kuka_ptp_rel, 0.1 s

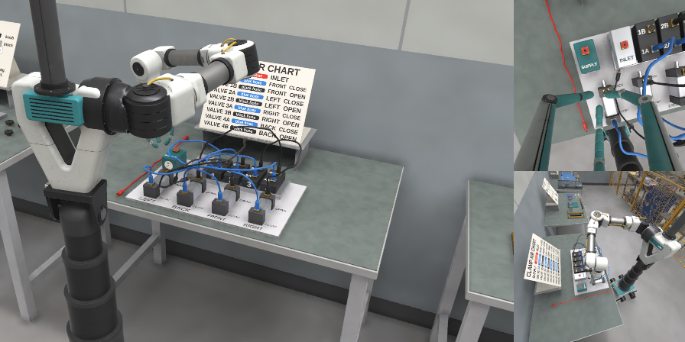R joints 98 26 -105 95 -92 80 33, 516 -41 1005, 11 -8 -99, -81 -58 -4, 26, tips 0 -19 200, 17 9 200, -17 10 200. Torso joints 449. Base. Camera -1025 -635 1803, 86 14 -48, 18 -98 5

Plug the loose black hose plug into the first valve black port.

PTP_REL {A1 -0.71, A2 0.18, A3 -0.66, A4 0.11, A5 -1.16, A6 -0.68, A7 -1.34}
GRIP(25.5)
